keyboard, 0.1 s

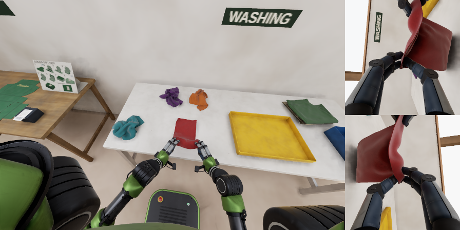R 144 619 276, -35 5 94, 1 -100 5, 0, tips 0 -8 146, 12 4 147, -12 7 148. L 17 608 287, 59 4 81, -1 100 -4, 0, tips 0 9 147, 12 -6 148, -12 -7 148. Base. Head 8 52. Camera 861, 0 79 62, 100 0 0

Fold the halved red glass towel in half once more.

R> a1 f1 s2 i1 L> s2
